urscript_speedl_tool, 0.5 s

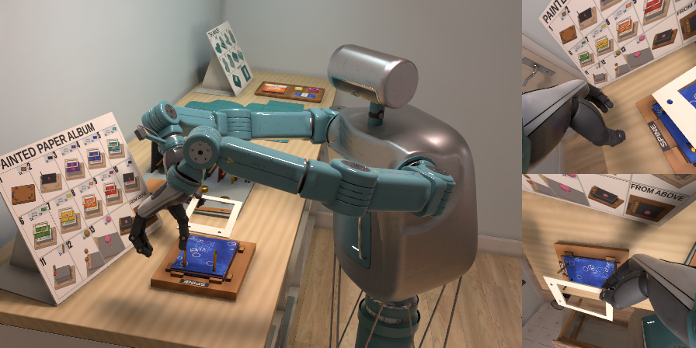R -94 587 1364, 64 16 -75, -7 99 15, 0, tips 15 40 123, 21 51 125, 3 52 124. L -135 596 1139, 20 98 0, 98 -20 1, 50, tips 15 -14 124, 21 -79 125, 4 -79 125. Base. Camera 717, 3 35 93, 100 -9 0

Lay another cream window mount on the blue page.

speedl(in_tool([0.015, 0.005, 0.018, 0.01, 0.00, 0.02]), a=5) # right
rq_move(255) # right
set_thumb([0.000, 0.000, 0.000]) # right
set_index([0.000, 0.000, 0.000]) # right
set_middle([-0.002, 0.004, 0.004]) # right
speedl(in_tool([0.000, 0.000, 0.000, 0.00, 0.00, 0.00]), a=5) # left
rq_move(122) # left
set_thumb([0.000, 0.000, 0.000]) # left
set_index([0.000, 0.000, 0.000]) # left
set_middle([0.000, 0.000, 0.000]) # left
set_base([0.000, 0.000, 0.000])
